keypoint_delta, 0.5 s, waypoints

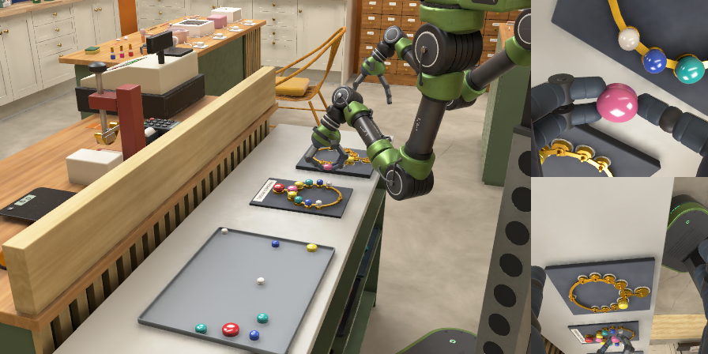R 391 616 2106, -8 97 -25, 95 0 -32, 126, tips 0 -75 146, 12 74 147, -12 74 147. L 197 732 1695, 8 100 0, -99 8 -13, 22, tips 0 20 129, 12 -19 131, -12 -20 131. Base. Camera 1608, 0 41 91, 100 0 0

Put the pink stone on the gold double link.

R500500500501500500501500500 L588501652515499505485501477t500496498i500503499m500503499 B500500500
